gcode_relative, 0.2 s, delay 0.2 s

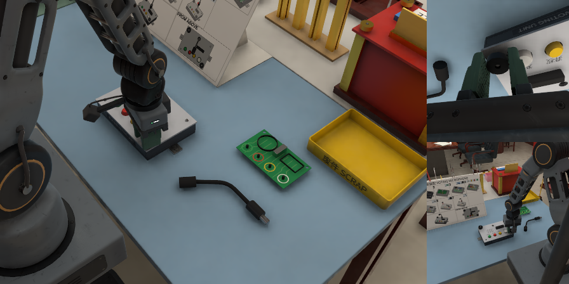R 353 82 58, 1 0 -100, 19 98 0, 27. Base. Camera 10 -482 787, 45 48 -75, 76 -65 4

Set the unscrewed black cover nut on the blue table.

G91 G1 X0.0 Y0.0 Z0.5 A0.0 B-0.1 C0.2 S0.3
